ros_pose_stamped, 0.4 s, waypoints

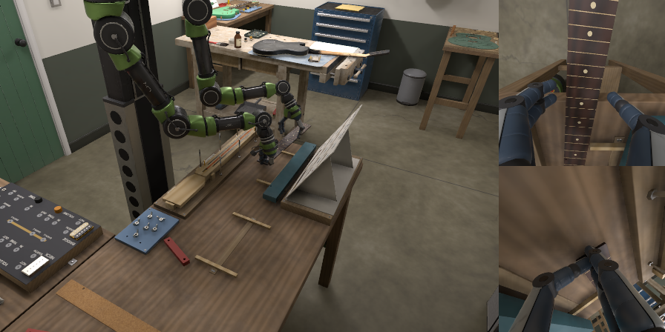R 447 174 882, -22 31 -92, -85 40 34, 0, tips 0 5 138, 12 13 156, -12 16 157. L 448 455 893, -1 0 -100, 100 -8 -1, 75, tips 0 47 146, 12 -45 147, -12 -45 147. Base. Camera 1011 -1041 1787, -39 72 -57, 88 48 2
right_pose: {position: {x: 0.4472, y: 0.1742, z: 0.8816}, orientation: {x: 0.513, y: -0.836, z: -0.195, w: 0.014}}
right_gripper: {position: 0.0000}
right_thumb: {thumb_x: 0.0000, thumb_y: 0.0054, thumb_z: 0.1381}
right_index: {index_x: 0.0115, index_y: 0.0125, index_z: 0.1563}
right_middle: {middle_x: -0.0115, middle_y: 0.0158, middle_z: 0.1570}
left_pose: {position: {x: 0.4477, y: 0.4554, z: 0.8931}, orientation: {x: -0.735, y: -0.678, z: 0.003, w: 0.001}}
left_gripper: {position: 0.0754}
left_thumb: {thumb_x: 0.0000, thumb_y: 0.0471, thumb_z: 0.1456}
left_index: {index_x: 0.0115, index_y: -0.0454, index_z: 0.1470}
left_middle: {middle_x: -0.0115, middle_y: -0.0455, middle_z: 0.1470}
base: {forward: 0.0000, left: 0.0000, turn_left: 0.000}

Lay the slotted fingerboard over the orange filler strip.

right_pose: {position: {x: 0.4480, y: 0.1798, z: 0.8808}, orientation: {x: 0.513, y: -0.836, z: -0.194, w: 0.012}}
right_thumb: {thumb_x: 0.0000, thumb_y: 0.0055, thumb_z: 0.1380}
right_index: {index_x: 0.0115, index_y: 0.0138, index_z: 0.1562}
right_middle: {middle_x: -0.0115, middle_y: 0.0152, middle_z: 0.1571}
left_pose: {position: {x: 0.4496, y: 0.4549, z: 0.8908}, orientation: {x: -0.737, y: -0.676, z: 0.002, w: 0.001}}
left_gripper: {position: 0.0760}
left_thumb: {thumb_x: 0.0000, thumb_y: 0.0475, thumb_z: 0.1456}
left_index: {index_x: 0.0115, index_y: -0.0458, index_z: 0.1470}
left_middle: {middle_x: -0.0115, middle_y: -0.0458, middle_z: 0.1470}
base: {forward: 0.0000, left: 0.0001, turn_left: 0.000}
